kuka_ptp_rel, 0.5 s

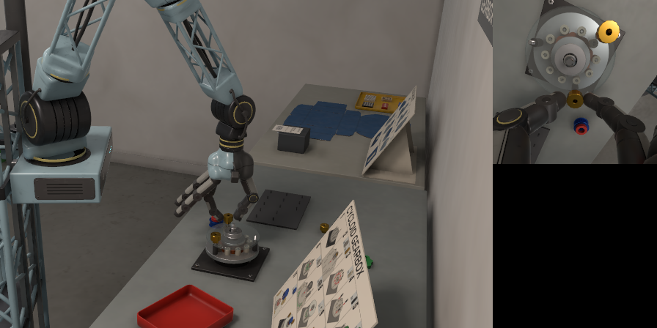R joints 55 28 49 136 -43 32 -149, 489 -91 106, 0 0 -100, -100 4 0, 23, tips 0 -24 175, 30 126 155, 0 22 180, -30 127 155. Torso joints 543. Camera 334 -1448 792, 13 92 -37, 99 -12 5

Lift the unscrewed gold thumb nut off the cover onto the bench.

PTP_REL {A1 -10.52, A2 -4.28, A3 -12.66, A4 0.00, A5 12.00, A6 -3.88, A7 40.47}
GRIP(36.1)
SET_thumb({thumb_x 0.0, thumb_y -6.0, thumb_z 0.0})
SET_index({index_x 0.0, index_y -1.0, index_z 1.0})
SET_middle({middle_x 0.0, middle_y 6.4, middle_z -1.3})
SET_ring({ring_x 0.0, ring_y -1.0, ring_z 1.0})
